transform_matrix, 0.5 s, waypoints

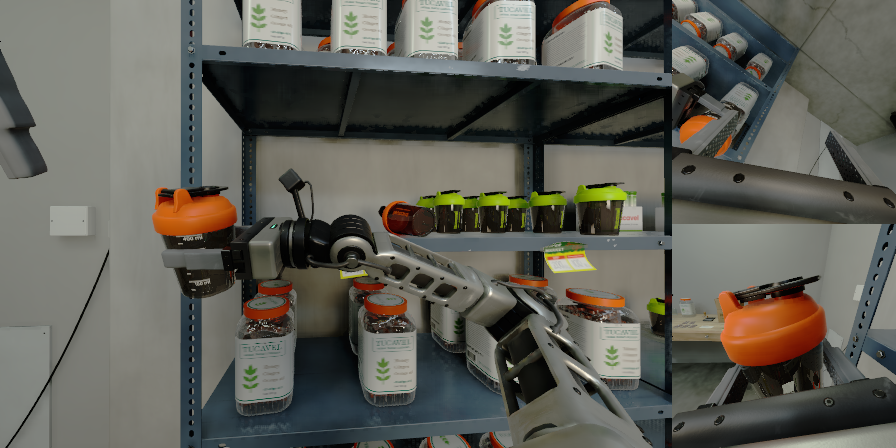R 441 -180 1292, 78 63 -1, 61 -74 28, 79. L 367 8 1353, 31 -29 -90, 40 90 -16, 110. Camera 98 -68 1320, 65 -76 0, -76 -65 0
right matrix: -0.168 0.607 0.777 0.441 0.228 -0.743 0.630 -0.180 0.959 0.283 -0.014 1.292; gripper: 0.079
left matrix: -0.862 0.401 0.310 0.367 0.315 0.903 -0.294 0.008 -0.398 -0.156 -0.904 1.353; gripper: 0.110

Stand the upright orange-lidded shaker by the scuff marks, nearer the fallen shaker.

right matrix: -0.009 0.413 0.911 0.454 0.065 -0.909 0.412 -0.287 0.998 0.063 -0.019 1.360; gripper: 0.069
left matrix: -0.864 0.400 0.306 0.359 0.316 0.903 -0.290 0.039 -0.392 -0.154 -0.907 1.354
